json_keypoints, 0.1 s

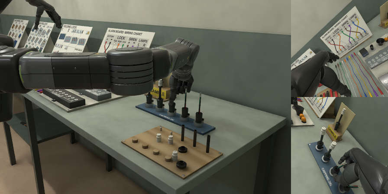R 588 -313 873, -12 13 -98, 85 53 -3, 20, tips 15 22 125, 15 72 125, 6 43 74, -10 40 66, -21 39 60. L 439 361 1104, 0 0 -100, -100 0 0, 96, tips 15 12 123, 21 -106 124, 4 -106 125, -13 -107 122, -28 -104 102. Base. Camera -113 -926 1197, 64 70 -32, 74 -68 0
{"right": {"points": [602.1, -328.9, 990.8, 570.6, -323.5, 873.4, 604.9, -302.3, 872.1], "thumb": [14.6, 22.3, 124.7], "index": [14.8, 72.1, 125.1], "middle": [6.5, 43.2, 73.8], "ring": [-9.5, 40.1, 65.7], "little": [-21.5, 39.2, 59.7]}, "left": {"points": [438.9, 361.2, 1224.3, 380.6, 361.3, 1104.4, 496.6, 361.3, 1104.2], "thumb": [15.0, 12.0, 123.1], "index": [21.1, -105.7, 124.2], "middle": [4.0, -106.2, 125.3], "ring": [-12.6, -106.9, 121.5], "little": [-28.1, -104.4, 102.2]}, "base": [0.0, 0.0, 0.000]}

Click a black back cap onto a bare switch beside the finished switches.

{"right": {"points": [602.4, -329.5, 987.6, 570.7, -324.3, 870.2, 605.2, -302.9, 868.9], "thumb": [14.8, 22.6, 124.2], "index": [14.5, 72.1, 125.5], "middle": [6.4, 43.3, 73.4], "ring": [-9.5, 40.1, 65.3], "little": [-21.3, 39.3, 59.7]}, "left": {"points": [439.0, 361.2, 1224.1, 380.7, 361.3, 1104.2, 496.7, 361.3, 1103.9]}, "base": [0.0, 0.1, 0.000]}
